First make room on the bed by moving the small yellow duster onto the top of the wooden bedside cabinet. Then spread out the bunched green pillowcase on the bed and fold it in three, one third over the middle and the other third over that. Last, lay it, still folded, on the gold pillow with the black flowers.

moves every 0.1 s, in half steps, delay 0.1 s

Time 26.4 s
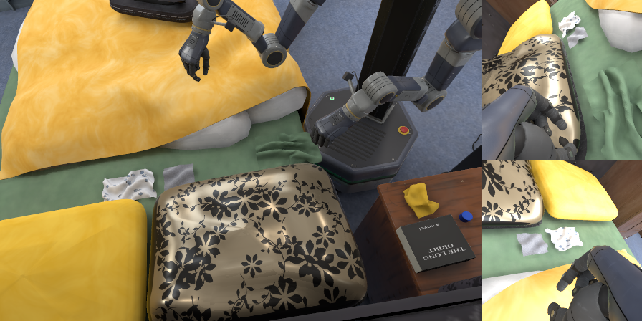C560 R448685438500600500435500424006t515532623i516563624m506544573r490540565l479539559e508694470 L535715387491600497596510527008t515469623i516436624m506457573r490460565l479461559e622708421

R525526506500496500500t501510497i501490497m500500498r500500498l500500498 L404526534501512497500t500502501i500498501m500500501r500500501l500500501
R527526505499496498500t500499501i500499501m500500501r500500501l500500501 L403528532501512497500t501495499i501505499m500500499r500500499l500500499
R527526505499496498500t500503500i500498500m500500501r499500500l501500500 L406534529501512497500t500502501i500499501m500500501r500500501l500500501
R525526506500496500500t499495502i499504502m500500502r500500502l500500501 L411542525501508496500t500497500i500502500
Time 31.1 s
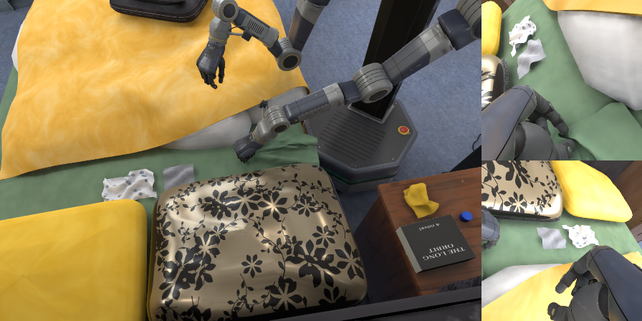C560 R458696440500600500439500421005t515532625i516561625m506544574r490540566l478539560e520702473 L477748396500600500599500513002t516465623i516441624m507456567r491459560l479460554e579684414

R506504498 L506492500t500502500i500499500m500500502l500500502
R509510495t500501500i500499500 L511484500501502502500t499502501i499497501m499501507r500501506l500501505
R516516490500498500500i500499500 L518472504499506504500t500502501i500498501
R521524486t500502500 L528462507499510504500
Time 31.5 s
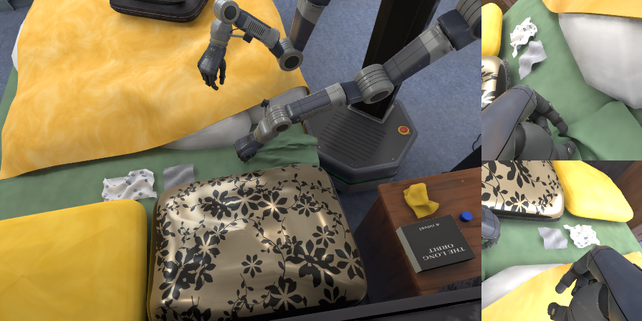C560 R459699439500600500440500420004t515532625i516560625m506544574r490540566l478539560e522703474 L479744396499600500599501511005t515468624i515438625m506457574r490460565l478461559e582687415

R524530483501496502500t500501500 L545468514500516506500i500501500
R526532483 L562478519501522508500t500499500
R528536482500498500500 L578490523501526510500
R531540479500498500500 L588496526505530513500i500501500
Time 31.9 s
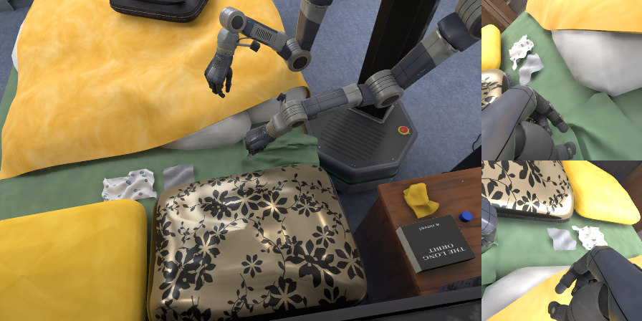C560 R464706435500600500441500419003t515533625i516560625m506544574r490540566l478539560e531706475 L492739400492600500600508496005t515467625i516439625m506457575r490460566l479461560e596698418

R539546472500496500500 L593502529505532513500
R548554466500496500500 L594504526504532511500
R554560462 L594504526504532511500
R559564458500498500500 L590502528505532513500
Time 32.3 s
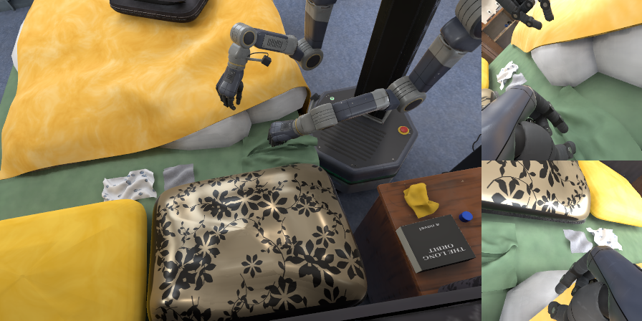C560 R474718428500600500443500418003t515533625i516560625m506543574r490540566l478539560e543709479 L512740406483598506595518473004t515467625i516439625m506457575r490460566l479461560e616707419

R561564457500496500500 L581502527504528511500
R559566458 L571502520503524509500
R556564459498496501500 L547502513503518508500
R553560462 L526502508501510504500
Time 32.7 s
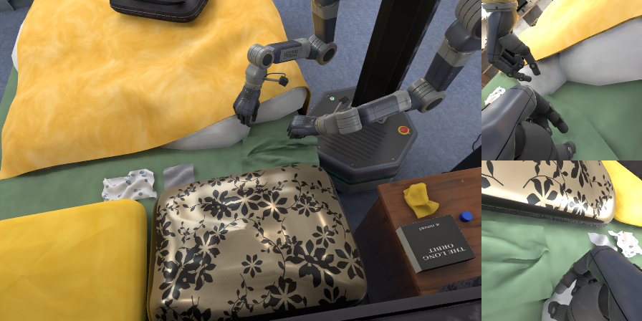C560 R487733418500600500446500416003t515533625i516560625m506543574r490540566l478539560e555709486 L526740411477597511586526457004t515467625i516439625m506457575r490460566l479461560e629709420

R541544473
R529530481500498500500
R516514490
L503500501
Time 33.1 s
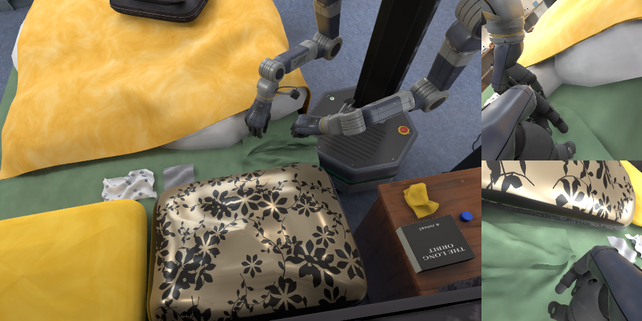C560 R493740413500600500447500415003t515533625i516560625m506543574r490540566l478539560e558709489 L527740411476596512586526456004t515467625i516439625m506457575r490460566l479461560e630709420

hold
hold
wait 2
R498500501
hold
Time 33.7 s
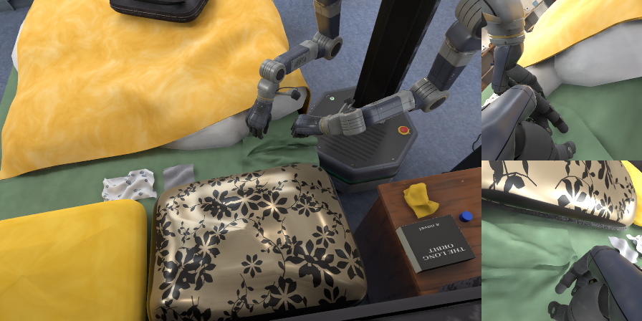C560 R493740414500600500447500415003t515533625i516560625m506543574r490540566l478539560e558709489 L527740411477597512586526456004t515467625i516439625m506457575r490460566l479461560e630709420

hold
hold
R501502502 L501504502
R500508500 L503510501
R502516499 L505516502
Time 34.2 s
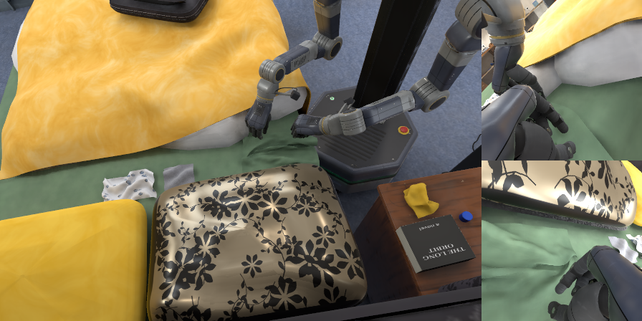C560 R493741414500600500447500415003t515533625i516560625m506543574r490540566l478539560e558709489 L527741411477597512586526456004t515467625i516439625m506457575r490460566l479461560e630709420

R503520501 L505520502
R503524501 L503524503
R503524501 L503524503
R502518499 L503518503
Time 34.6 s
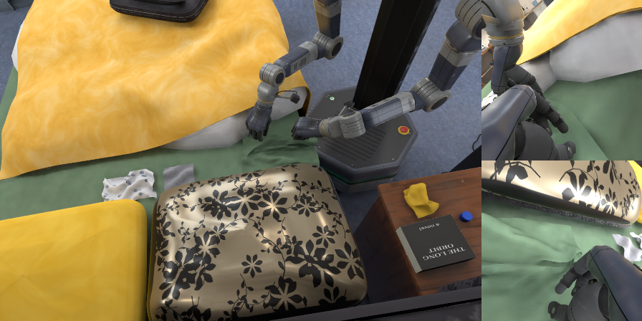C560 R493745413500600500447500415003t515533625i516560625m506543574r490540566l478539560e559709490 L528746412477597512586526456004t515467625i516439625m506457575r490460566l479461560e632709420

R502510499 L503510503
R502504499
hold
Lt500501500
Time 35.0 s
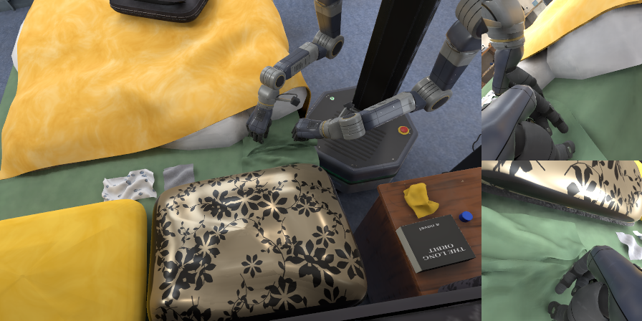C560 R493748413500600500447500415003t515533625i516560625m506543574r490540566l478539560e560709490 L528747412476597511586526456003t515466624i516439625m506457575r490460566l479461560e632709420

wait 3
R501502502t500499500 Lt501502500
R498502505 L501504508
R498502511 L499502515
R496500518 L494500525t501502501
R493500524 L492500532
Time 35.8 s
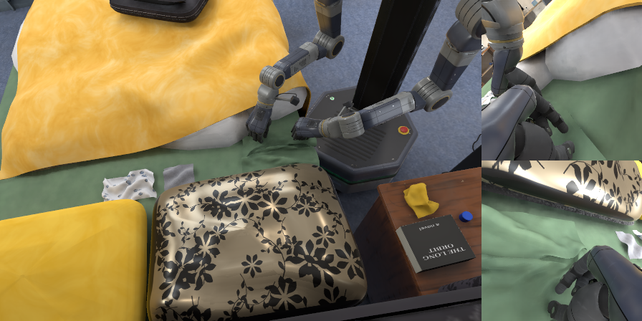C560 R493748415500600500447500415002t516534624i516560625m506543574r490540566l478539560e560709490 L528747415477597512586526456004t515467624i516439625m506457575r490460566l479461560e632709420

R492502526 L491500535
R492502526i500501500 L491500535
R493502524 L491498535
R493502524t498498500 L491498535
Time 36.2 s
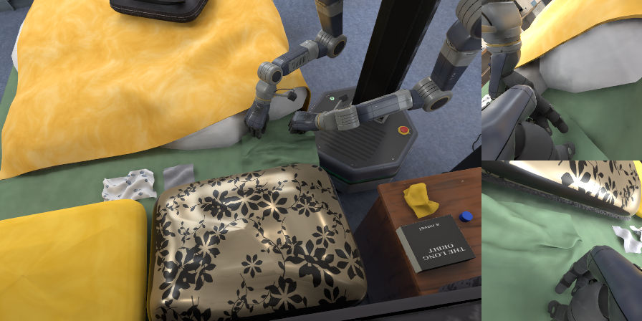C560 R491748420500600500447500415003t516534624i516561625m506544574r490540566l478539560e562708491 L525747422477597512586526456005t515468624i516439625m506457575r490460566l479461560e632709420

R492502526 L490498533
R492502526t498497500i499500500 L490498531
R495502521 L493500528t500499500
R496502514 L495502521
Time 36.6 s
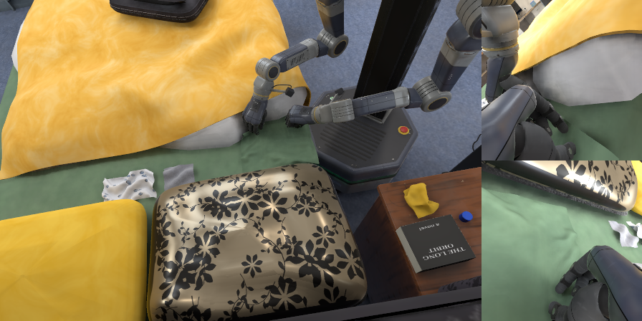C560 R489748425500600500447500415004t515533624i515561625m506544574r490540566l478539560e564708491 L523747429477597512586526456005t515468625i516439625m506457575r490460566l479461560e632709420

R499502509t500502500i500497499 L497502510
Rt501507499i501493498m500500497r500500497l501500498 Lt500499500
Rt501508498i501492497
Ri501494498m500500497r500500497l501500497
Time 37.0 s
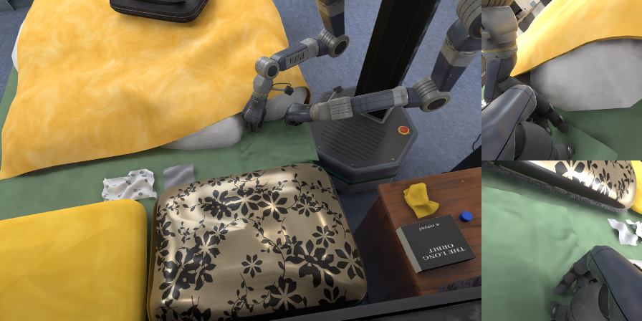C560 R489748426500600500447500415000t515537623i516555623m506544572r490540564l479539558e564708491 L523747430477597512586526456003t515467624i516439625m506457575r490460566l479461560e632709420

Rt500496501i499506502m500500502r500500502l500500502
Rt500493502r500500502l500500502
Rt500490502i499507502r500500502 Lt500502500i500499500
R504492501499500503500t499491502i499506501m500500501r500500501 L504494499
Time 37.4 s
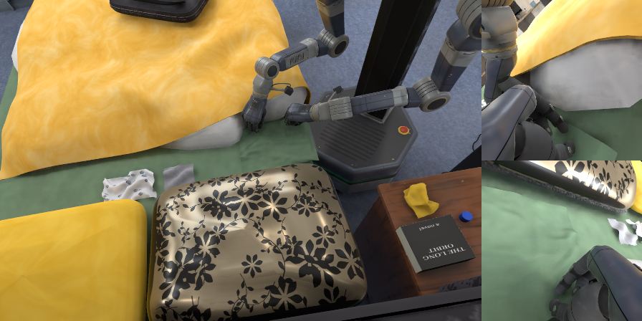C560 R489748426500600500447500415001t515535624i516558625m506544574r490540565l479539559e564708491 L523747430477597512586526456003t515466624i516439625m506457575r490460566l479461560e632709420

R509482501497500503500t500489502i499508501 L507484495501498502500t500505500i499497500
R515466501493500505500t500494500i500504500 L511470488502494506500i499497500
R524456502490500508500t500499500i500503500 L516462479503492509500t500504500i499496500
R540460505483500512500t500500499i500503500 L524464471505488513500t500503500i500495500
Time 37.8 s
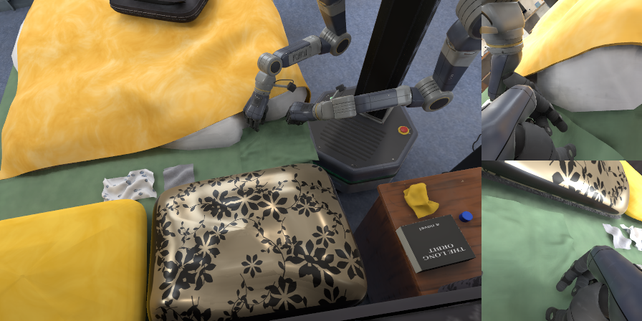C560 R492741426496600495447494416013t515526625i516565625m506544574r490540566l479539559e568707493 L525741427473595512586530459010t515471624i515437625m506457575r490460566l479461560e635709420

R555468510476500515500t500499500i500504500 L530470464505486515500t500503500
R565474515472500516500t500497500i500504500 L534472458507484519500t500504500i500495500
R570478518471500519500t500497500i499503500 L537476453508480523500
R572482517469500519500t500495500i499505500 L536478451508480523500t500505500i499495500
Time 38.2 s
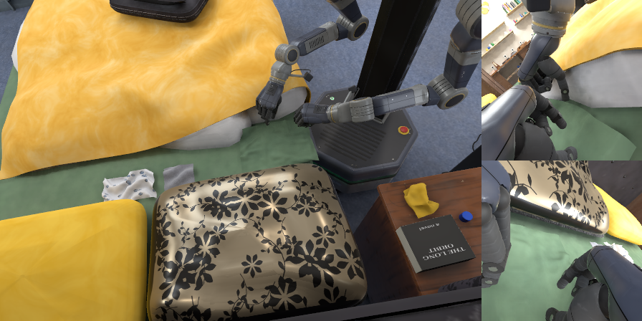C560 R505735428484596476449471419017t515524625i515569625m506544574r490540566l479539559e587696507 L531735418458590512585544472016t515475624i515431625m506457575r490460566l479461560e648708422

R568484519469500519500t500497500i500503500 L534480452505482521500
R550488516476500517500t500496500i500505500e489432612 L526486465504486518500t501505500i500495500
R532496514484500510500i500503500e455454596 L518494479504490511500t500504500
R527500510487500507500 L513496483503492508500
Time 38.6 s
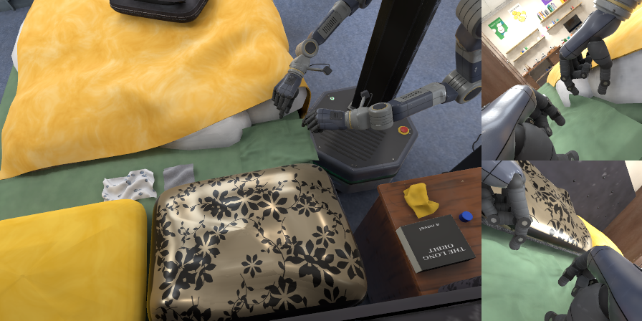C560 R516732430474587459454451426024t515520625i515575626m506544574r490540566l479539559e587681529 L537731410445583510581556483024t515481624i515426625m506457575r490460566l479461560e657706424

R525502510490502508500e381466597 L513496483501492508500t500501500
R525500510490502508500e383470571 L514496485501492510500
R534504513485502512500t500498500i500502500e382472550 L522502479503490514500t500502500i500498500
R552514522478500516500t500500499i500499500 L536512470503484520500t500501500i500499500e536482525
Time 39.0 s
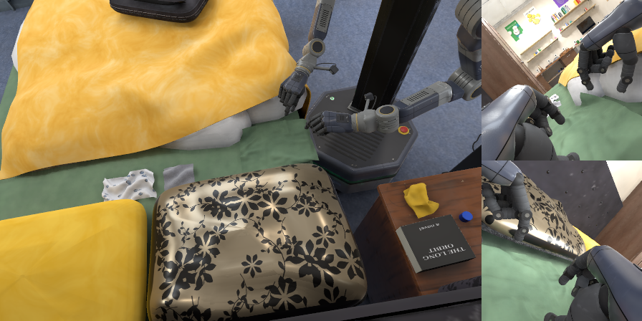C560 R522732433468581451456442431026t515519625i515576626m506544574r490540566l479539559e561674546 L540731406438578508578562489026t515482624i515424625m506457575r490460566l479461560e662704426

R565522528472500518500t500497500i500503500 L546526467503480527500t500503500i500497500e527482552
R570528530471500519500t500499500i500500499 L549534466500478530500t500501500i499499500e506484572
R568532531472500518500t500496500i500503500 L548534468500478530500t500503500i499498500
R563534529474500516500 L545534471500480530500i500498500
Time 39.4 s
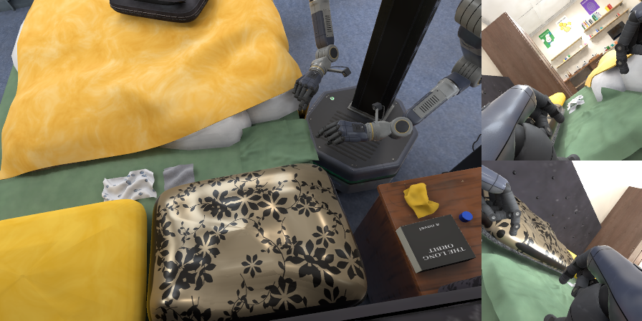C560 R536737439458565436466424445028t515516624i515577625m506544574r490540566l479539559e550677545 L550737399423564497564577502030t515484624i515422625m506457575r490460566l479461560e665700439

R552528522479500514500 L536530477498482524500
R537518515484500510500i500501500 L526520483499488515500
R520510508491500505500 L513512489501494508500
hold
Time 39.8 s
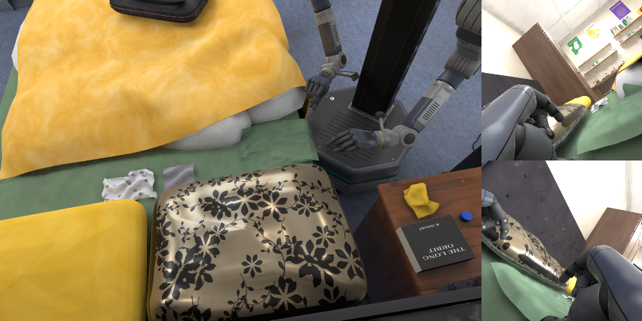C560 R544741443454553428472415456032t515514624i515579625m506544574r490540566l479539559e552682541 L556741394416553489553585507032t515486624i515420625m506457575r490460566l479461560e662700443

R501502497 L500500500
hold
L502500499500500500500
hold
L500500500
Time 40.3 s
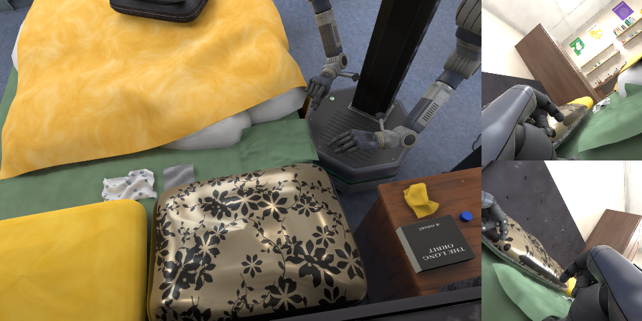C560 R544741443454553429472415455032t515514624i515579625m506544574r490540566l479539559e552683541 L556741394416553489552585507032t515486624i515420625m506457575r490460566l479461560e661700444

R500502500
hold
hold
L500502500
R499508498496500501500 L498508501499500503500
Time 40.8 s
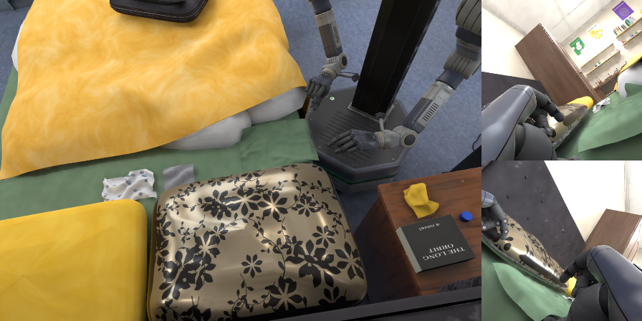C560 R544742443454553429472415455032t515514624i515579625m506544574r490540566l479539559e552683541 L556741394416553489553585507032t515486624i515420625m506457575r490460566l479461560e661700443

R499522496495500504500 L496518501498500507500
R496538495492500507500 L490532501498500511500
R495548491488500508500e495546455 L485544501498500513500
R491544486489500506500e494544453 L480540498500500513500
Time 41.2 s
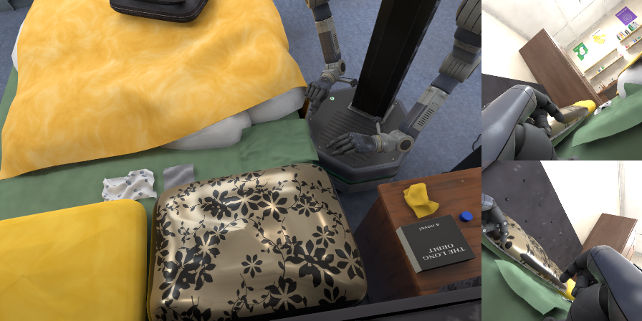C560 R543749441452546425476411461032t515514624i515579625m506544574r490540566l479539559e552690534 L554748395412546488546589506032t515486624i515420625m506457575r490460566l479461560e656704440

R486534479493500505500 L474530499499500509500
R483518474497500503500 L468518499
R481508471 L463508498501500502500
R481504469 L463502496
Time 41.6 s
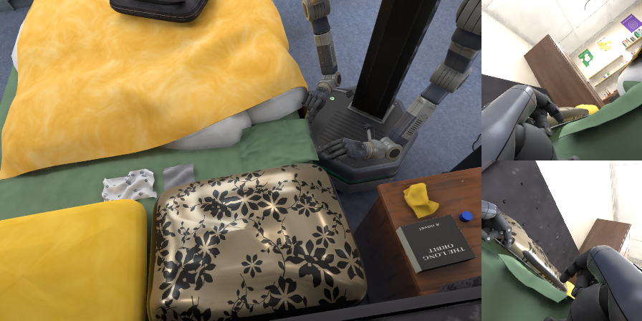C560 R540754436451542424478409464032t515514624i515579625m506544574r490540566l479539559e552696527 L547752394410542488542591506032t515486624i515420625m506457575r490460566l479461560e649707434

R481502471 L466502495
R488500477 L475502496
R493498486 L485500499
L494498500
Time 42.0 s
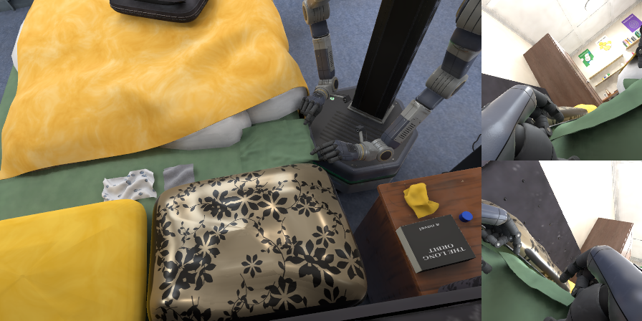C560 R536754431451542424478409464032t515514624i515579625m506544574r490540566l479539559e552697525 L541753393410542488542591506032t515486624i515420625m506457575r490460566l479461560e646708431

R499500498 L498500501
R500500500
hold
Rt500503500i500497500 L500498500t500497500i500503500
R500496500t501505500i501495500 Lt500494500i500505500m500500499r500500499l500500499
R500494500t500503500i500497500 L500496500t500496500i500503500r500499500l501500500
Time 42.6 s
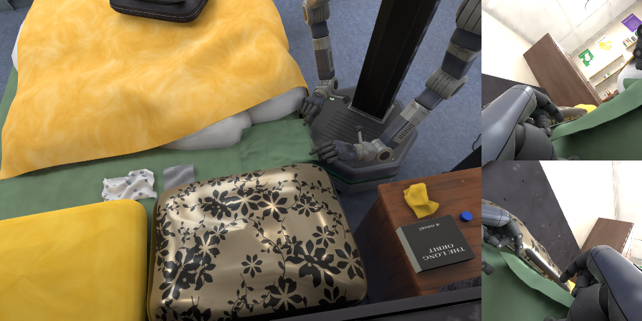C560 R536754430451542424478409464030t515516624i515578625m506544574r490540566l479539559e552697525 L540752393410542488542591506030t515484624i515422625m506457575r490460566l479461560e646708430

R500494500t500501500 Li500503500
R500494500t500504499i500495499m500500499r500500499 L503496501t501493499i501508499m500500498r500500499l500500499
R500494500t500502500i500497500m499500500r500501500 L503496501t500496500i500505500m500500501r499500500l499500500
R502494499t500504500i500496500m500500501r500500501 L500496500t500496500i500504500l500500501
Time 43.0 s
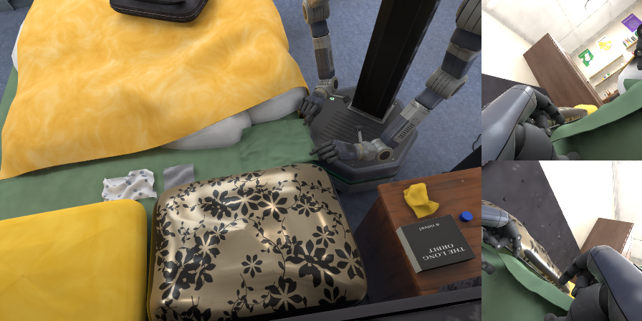C560 R536753430451542424478409464023t515520624i515573625m506543574r490540566l479539559e552696526 L541752393410542488542591506020t515478624i516429625m506457573r490460565l479461559e647708431

R502494499i500497501m500500501r500500501 L500496500t499498500i499503500r500500501l500500501
R500494500t500504500i500496500 L501496502t500497500i500504500
Rt500503500i500496500 Lt500499500i500502500m500499500
Rt500503501 Lt501493499i501507499m500499498r500500498l501500498
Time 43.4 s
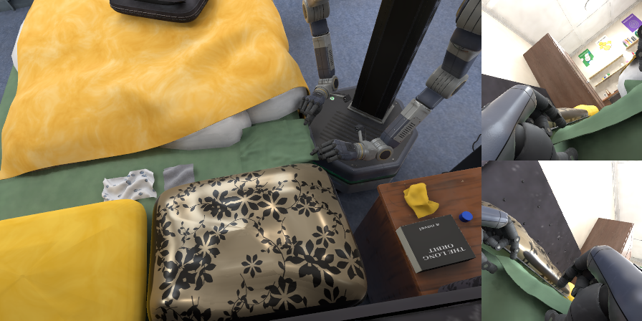C560 R536751430451542424478409464018t515523624i516569626m506543574r490540566l479539559e552696526 L540751393410542488542591506015t515475624i516432625m506457574r490460566l478461560e647708431

Rt500499500 Lt500499500i500502500m500499500r500500499l501500500
Rt500505499i500493498m500500499r500500499 Lt500493498i500507498m500500499r500500499l500500499
Rt500502500i500499500m500501500 Lt500502501i499498501m500500501r500500501l500500501
Rt500504499i500497499m500500499 Lt500502501i499497501
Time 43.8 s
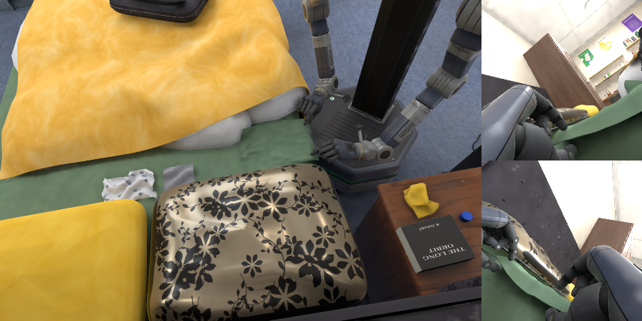C560 R536751430451542424478409464012t515526624i516564625m506543574r490540566l479539559e552696526 L540751393410542488542591506008t515470623i516437624m506456573r490460565l479461559e647708431

Rt500507499i500494499m500500497r500500497l500500498
Rt499499500i499502500m500500501r500500501l500500501
Rt500499501i500502501r500500501l500500501 Lt500497500i500504500
Rt500501501i500499501m500500502 Lt500494500i500506500
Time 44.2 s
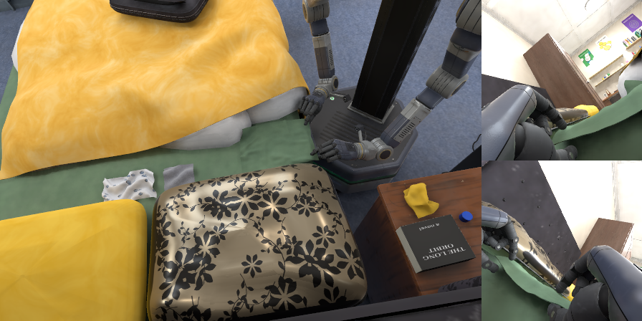C560 R536751430451542424478409464009t515529624i515563625m506543573r490540565l479539559e552696526 L540751393410542488542591506013t515473624i515433626m506456574r490460566l479461560e647708431

Ri500497501 Li501507500
Rt500505500i500495500 Lt500495500i501507500
Rt500505500i501494500 Lt500496500i501507500
Rt500505500i501494500 Lt500496500i501507500
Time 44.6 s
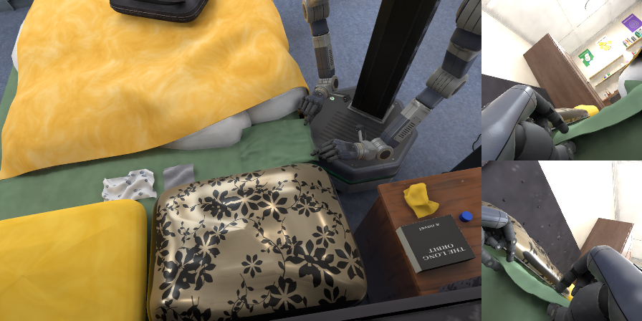C560 R536751430451542424478409464004t515533624i516560626m506543574r490540566l478539560e552696526 L540751393410542488542591506002t515466624i516442626m506456574r490460566l479461560e647708431

Rt500504500i501494500 Lt500495500i501507499
Rt500504500i501494500 Lt500495500i501509498
Rt500505500i501494499 Lt499495500i500505499
Rt500505500i501493498 Lt499494500
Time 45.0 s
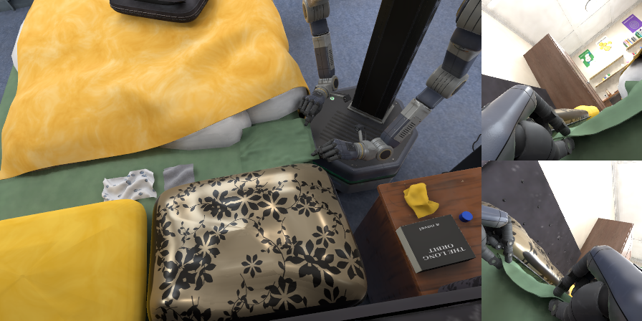C560 R536751430451542424478409464000t515537625i517554626m506543574r490540566l478539560e552696526 L541751393410542488541591506000t515462625i516445627m506456574r490460566l479461560e647708431

Rt499506500i500494498 Lt500493499
Rt500507499i500496499 Lt500492499
Ri500498499 Lt500494498i501508498
Rt501511496i502490497m500500499r500500499l500500499 Lt501488495i502515495m500500498r500500498l500500498
